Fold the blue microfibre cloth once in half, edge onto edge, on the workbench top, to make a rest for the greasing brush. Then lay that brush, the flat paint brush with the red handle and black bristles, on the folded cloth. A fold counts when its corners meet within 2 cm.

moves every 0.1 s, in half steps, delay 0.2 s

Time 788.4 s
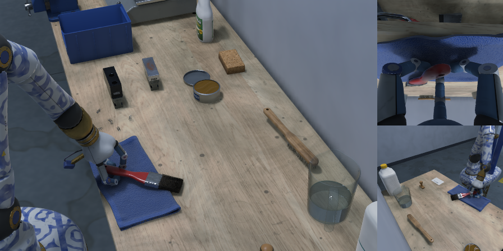C539 R445764532541590514513479597024t500472633i523515632m504498640e399640482

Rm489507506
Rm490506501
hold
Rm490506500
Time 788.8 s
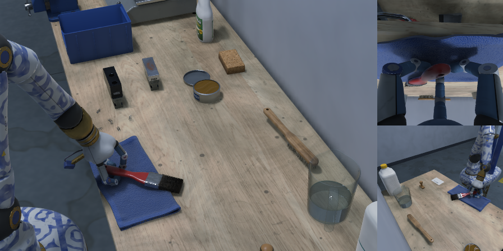C539 R445764532541590514513479597022t500472633i523515632m498501643e399640482

Rm487507503
Rm486508504
Rm485509504
Rm485509503
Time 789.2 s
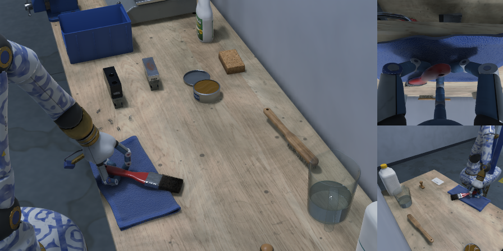C539 R445764532541590514513479597032t500472633i523515632m486508644e399640482

Rm485509502
Rm488507501
Rm493504500
hold
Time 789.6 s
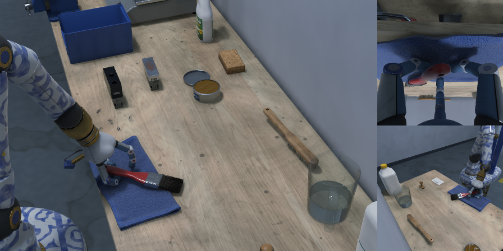C539 R445764532541590514513479597044t500472633i523515632m469518647e399640482

R500500498500500502500
R502498498495500511500
R502494500491500521500
R502494500490500526500
